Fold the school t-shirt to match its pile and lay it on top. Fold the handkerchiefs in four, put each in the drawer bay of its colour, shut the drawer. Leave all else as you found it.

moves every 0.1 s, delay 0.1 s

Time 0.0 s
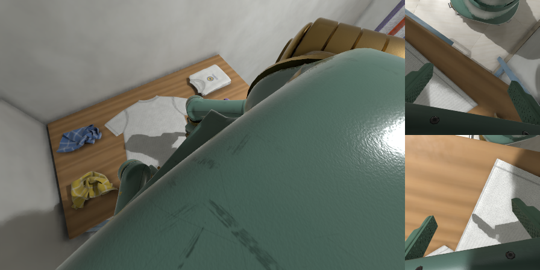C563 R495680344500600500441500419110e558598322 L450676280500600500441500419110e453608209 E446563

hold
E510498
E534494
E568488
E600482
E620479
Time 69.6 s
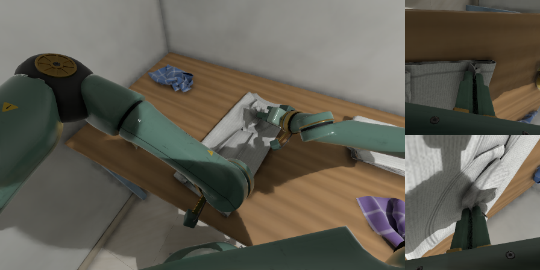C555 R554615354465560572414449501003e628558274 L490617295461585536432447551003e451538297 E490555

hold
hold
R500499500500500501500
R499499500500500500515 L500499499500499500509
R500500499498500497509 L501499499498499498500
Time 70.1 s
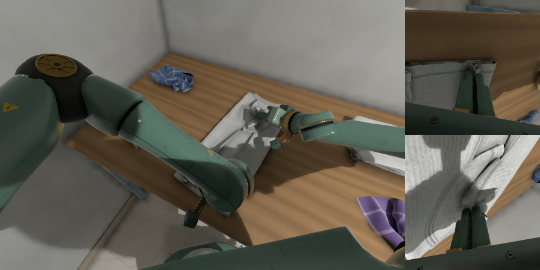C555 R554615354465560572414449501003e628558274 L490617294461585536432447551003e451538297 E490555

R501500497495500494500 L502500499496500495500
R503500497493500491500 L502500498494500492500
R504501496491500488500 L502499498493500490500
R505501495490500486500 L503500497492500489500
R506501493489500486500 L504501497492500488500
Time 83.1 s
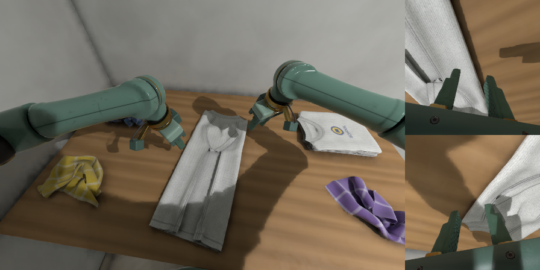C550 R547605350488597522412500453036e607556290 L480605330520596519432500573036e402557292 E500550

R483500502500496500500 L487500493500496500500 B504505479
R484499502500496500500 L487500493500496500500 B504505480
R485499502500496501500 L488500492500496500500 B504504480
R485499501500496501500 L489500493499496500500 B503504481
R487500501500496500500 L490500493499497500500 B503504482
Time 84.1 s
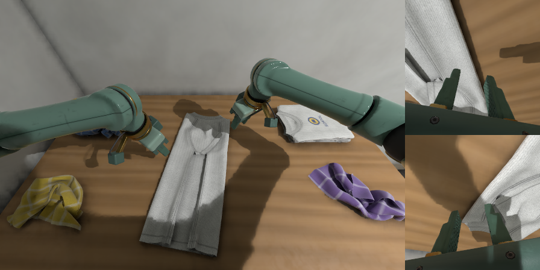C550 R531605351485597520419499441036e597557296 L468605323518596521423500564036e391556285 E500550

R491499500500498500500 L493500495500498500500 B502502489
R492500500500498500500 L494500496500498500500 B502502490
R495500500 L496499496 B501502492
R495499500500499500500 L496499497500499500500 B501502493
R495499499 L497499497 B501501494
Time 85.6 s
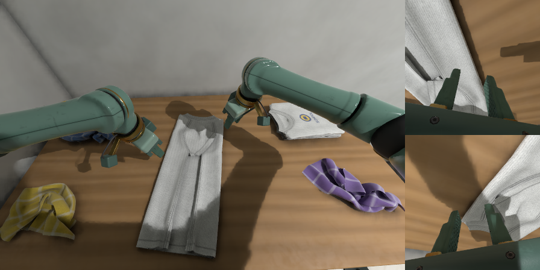C550 R526605352483597520423499436036e593557298 L465605324518596522422501563036e388555283 E500550

R493501512502491503500 L508500539502513498500
R493501513503490503500 L510501542502515497500
R493502514503490503500 L512502543502516497500
R492503514503490503500 L512502542503517497500
R492504513503490503500 L512502539503517497500
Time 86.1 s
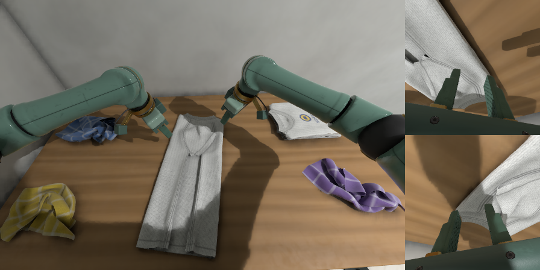C550 R522606359475595519435498424036e589560298 L470606345527595518441502581036e397558290 E500550

R492504511503489503500 L511503535503517497500
R493505510503489503500 L511503533503517497500
R494506509503490503500 L509504530503517497500
R494506508503490503500 L508504528503516497500
R495508507503493502500 L507506525502511498500
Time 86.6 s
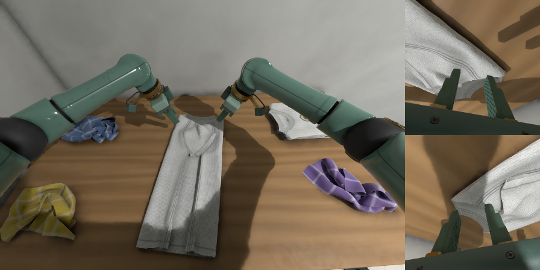C550 R518609365466592518451499413036e584563299 L475608363537592510469502595036e411561297 E500550

R495509507502496501500 L507509522502506499500
R496510506 L507513518
R495510505 L507515514
R496510503 L506514511
R498508502 L504510507
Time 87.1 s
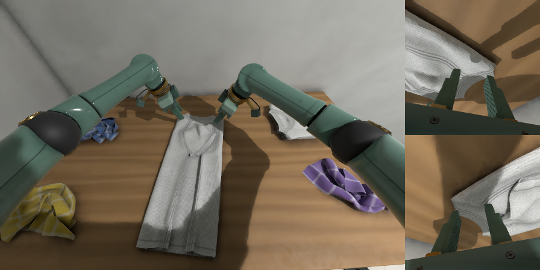C550 R516615369464592518456500410036e579565300 L479614373540591508478501597036e427561301 E500550

R499504501 L501505503
L500502501
L500500500
hold
hold
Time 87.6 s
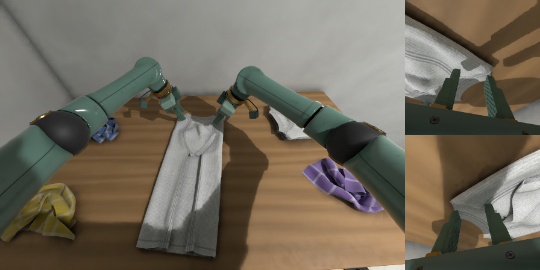C550 R515616369464591518456500410036e577566300 L480617374540591509477500597036e431561302 E500550

hold
R501504500 L501504500
R501509500 L502508500
R500510500 L502510500
R499508500 L501508500
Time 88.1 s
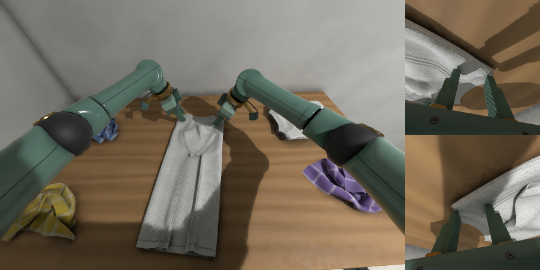C550 R515619369464591518456500410036e577567299 L480619375539591509477500597036e432562302 E500550

R499506499 L500506500
R500504499 L501504500
R500502500 L501503500
hold
hold
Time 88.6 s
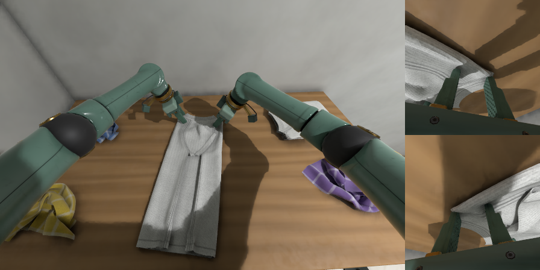C550 R515621370464591518456500410036e576568299 L481621375539591509477500597036e434563302 E500550

R500502499500500500497 L500501499500500500497
hold
R499501500500500500497 L501502500500500500497
L501502500
R500502500500500500497 L501502500499500500497
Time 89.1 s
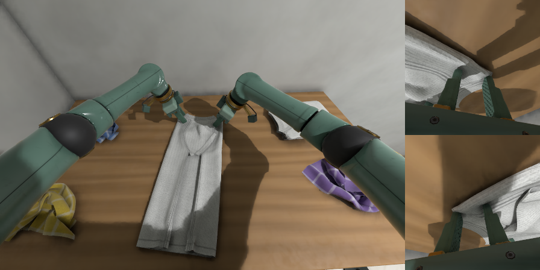C550 R515621370463591518456500410031e576568299 L481621375540591510477500597031e434563302 E500550

hold
R500501500500500500497 L500501499500500500497
hold
R501501501500500499497 L499502500500500500497
L500502500
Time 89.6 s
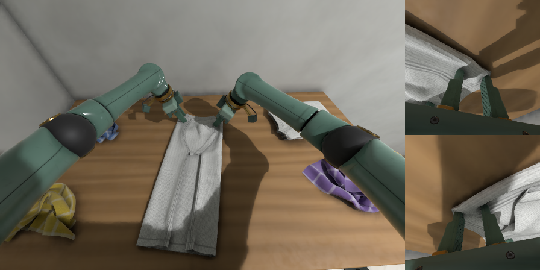C550 R515621369463591517456499410023e576568299 L481621375540591509477500597024e434563302 E500550

R500502500500500500497 L500501500500500500497
hold
R501501500501500500497 L500502499500500500497
hold
R501502500500500499497 L500501500500500501497
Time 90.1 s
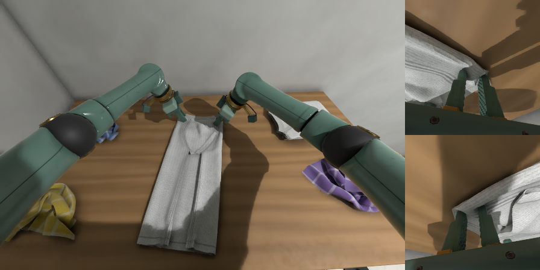C550 R515621370463591518456500410018e576568299 L481621375540591509477500597018e434563302 E500550

hold
R500502500500500499497 L500502500500500500497
hold
R501502500500500500497 L500501499500500500497
hold
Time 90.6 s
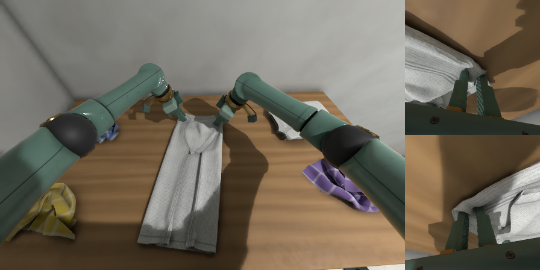C550 R515621369464591518456500410011e575568300 L481621375540591509478500597011e434563302 E500550

R501502501500500500497 L500502500499500500497
hold
R501501500500500499497 L500502500500500500497
hold
hold
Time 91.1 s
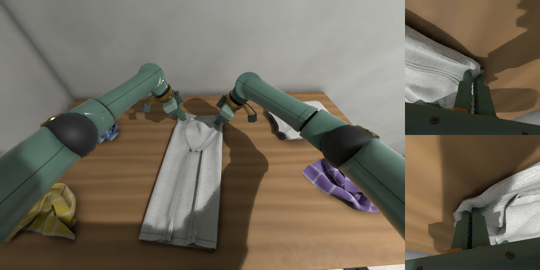C550 R515621370463591517456500410002e575568299 L481621375540591509478500597005e435563302 E500550

R500502500
hold
L500502499500500501507
hold
R500501500
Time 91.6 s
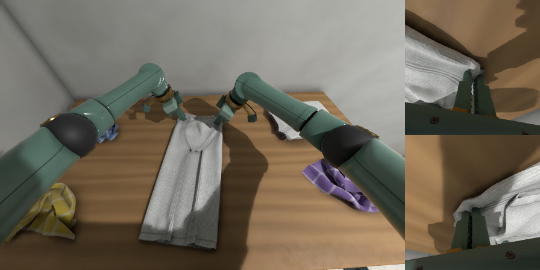C550 R515621370464591518456500410002e575568300 L481621375540591509478500597005e434563302 E500550

hold
R499502501
L501502499
R500501500
L501502499
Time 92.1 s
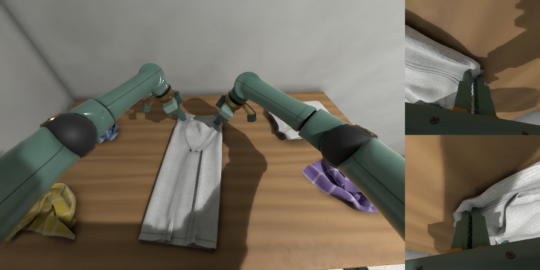C550 R515621370464592517456500410002e575568300 L481621375539591509478500597005e434563302 E500550

R500501500 L501502499
hold
L501502499
R499502500
hold
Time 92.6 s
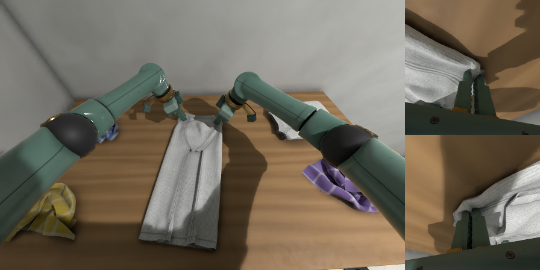C550 R515621370464592518456500410002e575568300 L481621375539591509478500597005e434563302 E500550

L501502500
hold
hold
L501502499
hold
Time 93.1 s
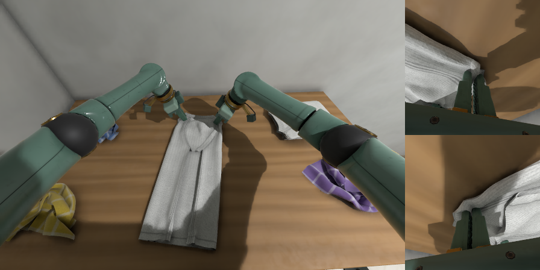C550 R514621370464592518456500410002e574568300 L482621375539591509478500597005e435563302 E500550

hold
R500494499501500500500 L500495499500500500490
R500486499502500500500 L499487498502500499500
R500477498503501500500 L499478497503500499500
R499471496504500500500 L499471495504500499500
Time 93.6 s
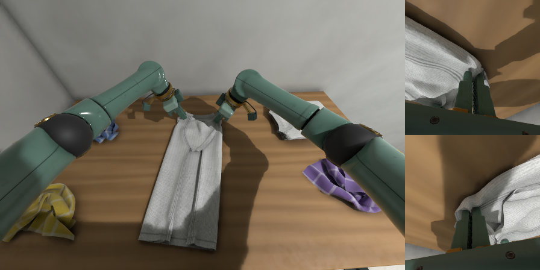C550 R514617369464591519456501410002e576567299 L481618374540591511478498597004e432563301 E500550

R499467493505500499500 L500467493504500500500
R498466489505500499500 L500465490505500499500
R497465484505500499500 L499464485505500499500e471489496
R497465479505500500500 L498465481505500499500
R497467476505500500500 L498466477504500499500
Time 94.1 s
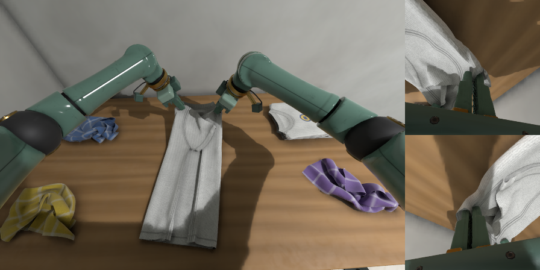C550 R513600364465589528455511411002e584562299 L481600369540589520477489597004e418559300 E500550

R497470474505499499500 L498468473504500499500
R496472472505499499500 L497471470505501499500
R496473470505500499500 L496474468505501499500
R497477467504500499500 L496477466505500499500
R496479466504500500500 L496479464504500500500
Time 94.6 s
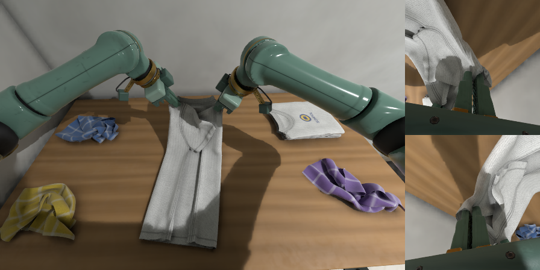C550 R512585349466586537456520413002e593556298 L480585354542586528477480595004e403555295 E500550

R496483464505500500500 L495483463504501500500
R495487463505500499500 L494486463505501499500
R496492465504500499500 L495491464504500499500
R496494469503499499500 L496494467503500500500
R498496474503499499500 L498496474503500500500
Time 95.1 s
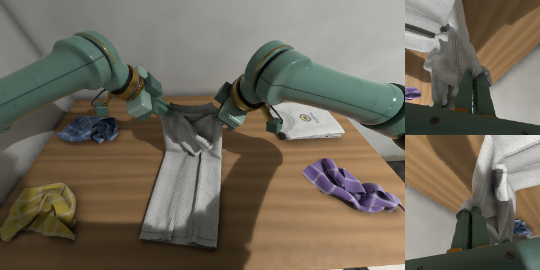C550 R510578331467583545456528415002e597551297 L477578335543583536476472593004e391552287 E500550

R499498480 L498497480
R499499489501500500500 L499498489501500500500
L500499496
R500500499
hold
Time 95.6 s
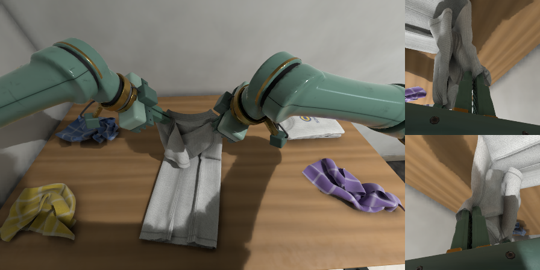C550 R509577324467582547456531415002e598549297 L477577328543582538476470592004e387551284 E500550

hold
hold
hold
hold
hold
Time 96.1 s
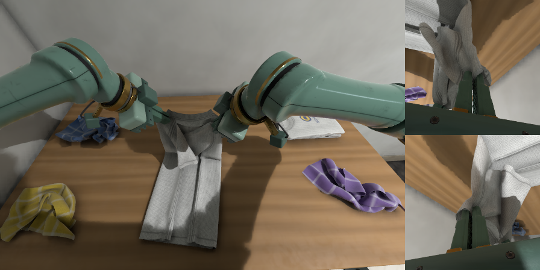C550 R509577324467582547456530415002e598549297 L477577328543582538477470592004e387551284 E500550

hold
hold
hold
hold
hold
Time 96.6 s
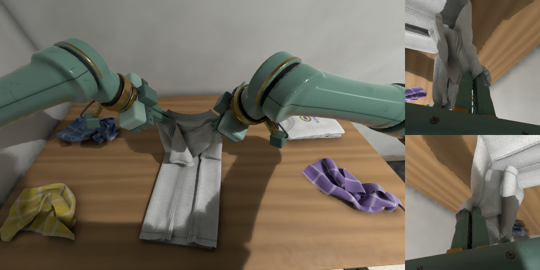C550 R509577324467582547456530415002e598549297 L477577328543582538477470592004e387551284 E500550

hold
hold
hold
hold
hold
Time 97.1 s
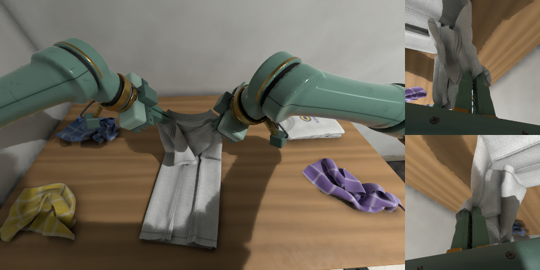C550 R509577324467582547456530415002e598549297 L477577328543582538477470592004e387551284 E500550

hold
hold
hold
hold
hold
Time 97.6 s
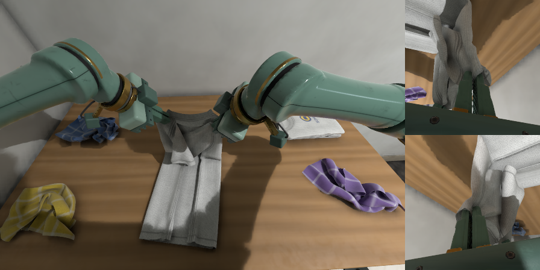C550 R509577324467582547456530415002e598549297 L477577328543582538477470592004e387551284 E500550

hold
hold
hold
hold
R500500500 L500500500
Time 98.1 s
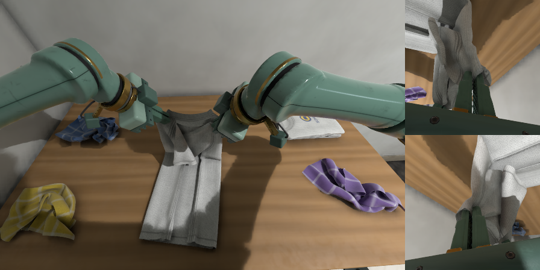C550 R509577324467582547456530415002e598549297 L477577328543582538477470592004e387551284 E500550

R500500501 L500500501 B499500500
R500499502 L500499502 B497500500
R500499503 L500499503 B496500500
R500499504 L500499504 B495500500
R500500506 L500500506 B494500500
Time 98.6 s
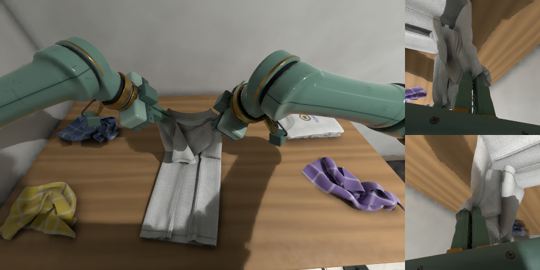C550 R509577326467582547456530415002e598549297 L477577330543582538477470592004e388551285 E500550

R500499507 L500499508 B493500500
R500499508 L500499508 B491500500
R500499509 L500499509 B490500500
R500499510 L500499510 B490500500
R500499512 L500499512 B489500500
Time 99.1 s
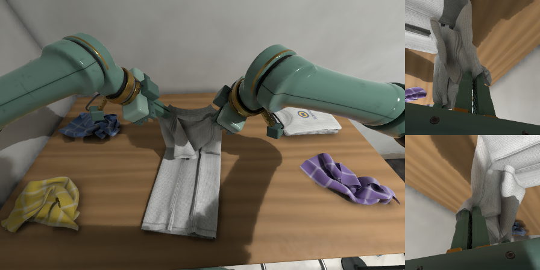C550 R509577330467582547456530415002e597550298 L477577334543582538477470592004e389551286 E500550

R500500512 L500499512 B487500500
R500499512 L500499512 B486500500
R500499513 L500499513 B486500500
R500499515 L500499515 B485500500
R500500516 L500500516 B484500500
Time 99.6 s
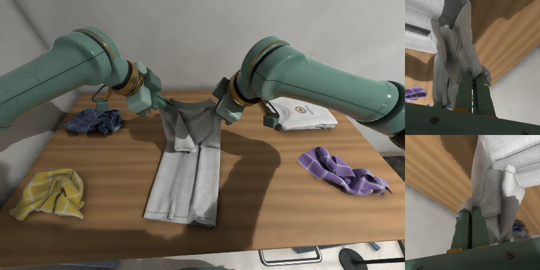C550 R509577337467582546456530415002e596550298 L477577342543582538477470592004e392552288 E500550

R500499515 L500499515 B484500500
R500499515 L500499515501500500500 B484500500
R500499517 L500499517 B483500500
R500499517 L499499517 B483500500
R500499516 L500499516 B483500500
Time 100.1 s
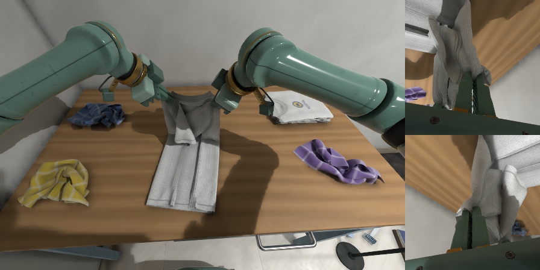C550 R509577346467582546456530415002e594551299 L477577351543582538477470592004e395552291 E500550

R501500517 L500499517 B482500500
R500499517 L500499518 B482500500
R500498516 L500499517 B483500500
R500499517 L499499516 B483500500
R500500517 L500499516 B483500500
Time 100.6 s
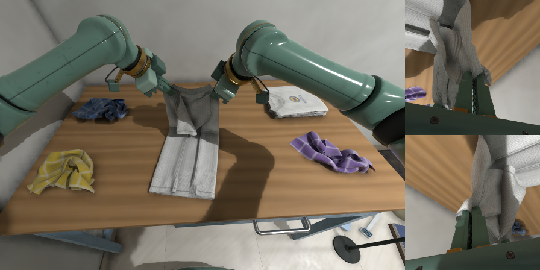C550 R509577356467582546456530415002e590551301 L477577360543582538477470592004e400552294 E500550

R500499515 L500499516 B484500500
R500499515 L500499515 B484500500
R500500515 L500500515 B484500500
R500499514 L500499514 B485500500
R501498513 L500499514 B486500500
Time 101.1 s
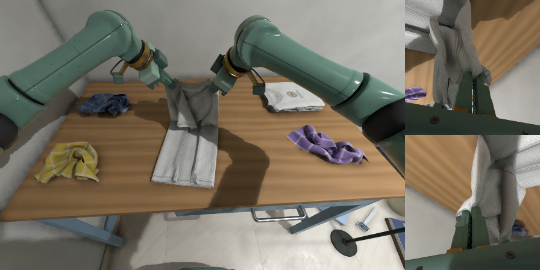C550 R509577364467582546456530415002e587551302 L477577368543582538477470592004e405552297 E500550

R500499513 L500499513 B487500500
R500499512 L500499511 B488500500
R500499511 L500499510 B489500500
R500499509 L500499510 B490500500
R500499508 L500499509 B491500500
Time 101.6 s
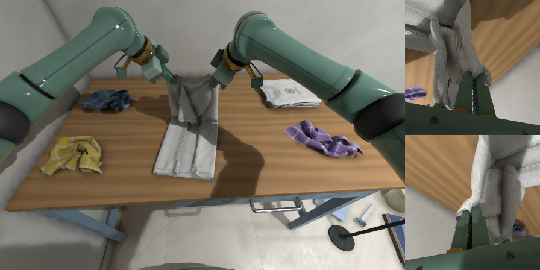C550 R509577371467582546456530415002e583551303 L476577375543582538477469592004e409551299 E500550

R500499508 L500499508 B492500500
R500500507 L499499507 B493500500
R500499505 L500499505 B494500500
R500499504 L500500503 B495500500
R500499502 L500500502 B496500500
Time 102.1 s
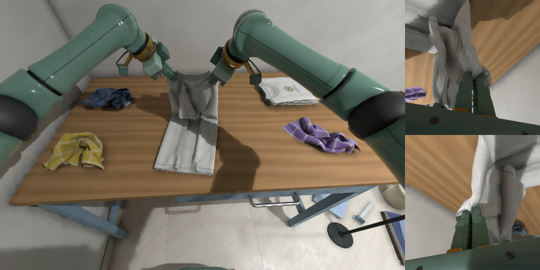C550 R509577375467582546456530415002e580551304 L476577379543582538477469592004e413550300 E500550

R500499501 L500499502
L500499501
hold
R501500500
hold
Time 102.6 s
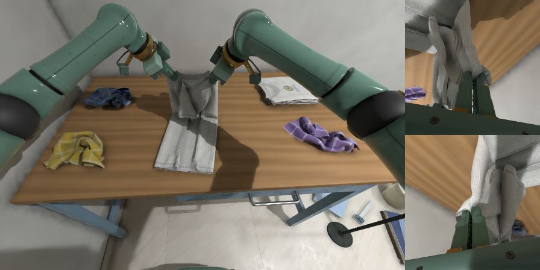C550 R509577375467582547456530415002e580550303 L476577380543582538477469592004e414550300 E500550

hold
hold
hold
hold
hold
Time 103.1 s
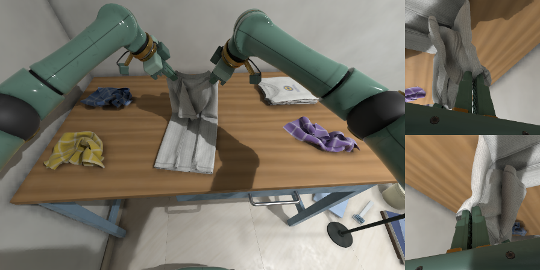C550 R509577376467582547456530415002e580550303 L476577380543582538477469592004e414550300 E500550

R499499493501500500500 L499499493501500500500
R498499486502501500500 L498500485502500500500
R498500479503501499500 L497501478502500500500
R498502474503500499500 L497501473503501499500
R497504469503500500500 L497503469504501499500
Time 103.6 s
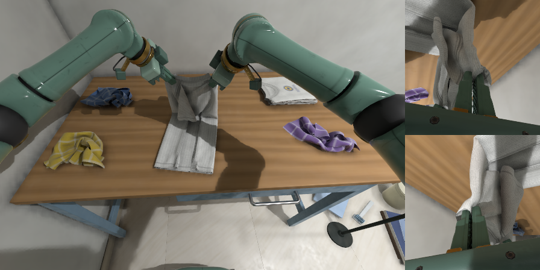C550 R508577369468581550456534417002e583551303 L475577373543581541477467591004e408552298 E500550

R495506466504500500500 L496506467504500499500
R495508465505500499500 L496510465504500499500
R495512466504500499500 L496512466504501499500
R496514468504500499500 L496515467504501500500
R496516470504499499500 L497518469505500500500
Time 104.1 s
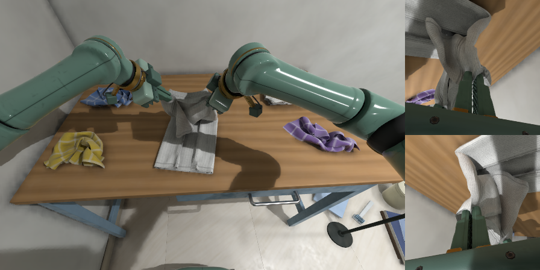C550 R506582352468577556456540420002e590556299 L473582356544577547477459588004e395557288 E500550

R496518472505500499500 L498520471505500499500
R497522473505500499500 L498522473504500499500
R497524474504500500500 L497524475504500499500
R498526477504500500500 L497525477505500500500
R498528479505500499500 L497527479505500500500
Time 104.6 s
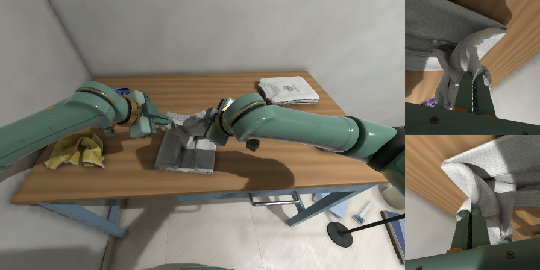C550 R504593337469572562456547424002e592564295 L472594342545572553476452585004e386565277 E500550

R498529482505500499500 L498529482505500500500
R498530486505500499500 L498529485505500499500
R499529489504500499500 L497528488505500499500
R499526491504500500500 L498526491504500500500
R500523494504500500500 L499524494504500500500
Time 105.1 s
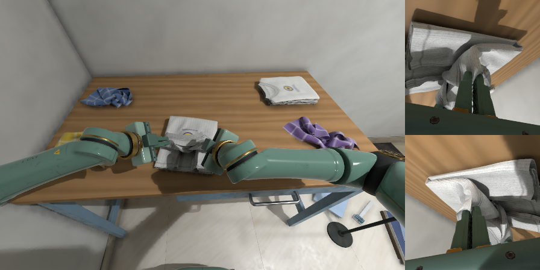C550 R504609330470567568457554428002e592576289 L471609333545566559476445580004e382573266 E500550

R500519497503500499500 L500519497503500499500
R500514499502500499500 L500514498502500499500
R500507499 L500508499
hold
hold
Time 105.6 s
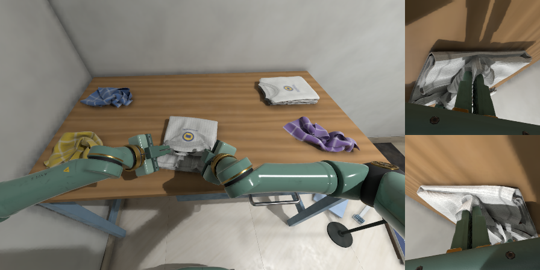C550 R504616329470564571457558430002e592581286 L471616332546564562475443578004e383578262 E500550

hold
R500500500
R500500500500500500511 L500499500500500500514
R500500499496500501500e502494504 L500499499496500501510
R500499497491500501500 L500499497491500501500
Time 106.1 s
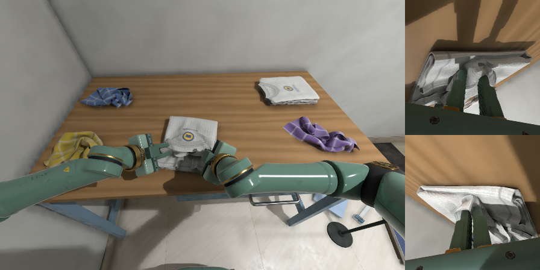C550 R504616329470565570457557430013e592581286 L470616332546564561475443578016e383578262 E500550

R500498495487500502500 L500499495487500502500
R499499493485500502500 L500500494485500502500
R499500491484500502500 L499500492484500502500
R499500491484500502500 L499500491484500502500
R499500490485500502500 L499500490485500502500
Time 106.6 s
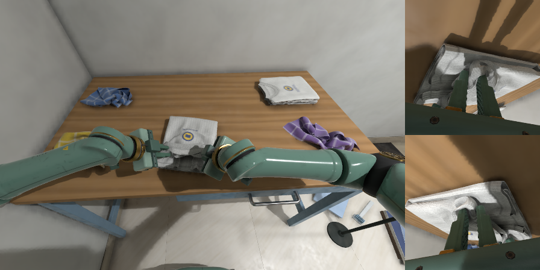C550 R503616325468579552456536418013e593577289 L470617329544579543476464590014e383574268 E500550

R499500490486500502500 L499500490486501502500
R498501489488500501500 L499501489487501502500
R498501488489500501500 L499501488489500501500
R498502487490499501500 L499501487490500501500
R499501486492499501500 L498500486492500501500
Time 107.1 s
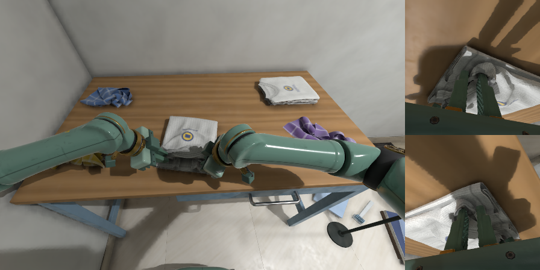C550 R502617320466588533455515412013e593574290 L470617323542588524477485596014e385570273 E500550

R499500485495500501500 L498499484495500501500
R498499484 L497499483
R498498484 L498499484
R498494486 L498496486
R499485489 L499486488
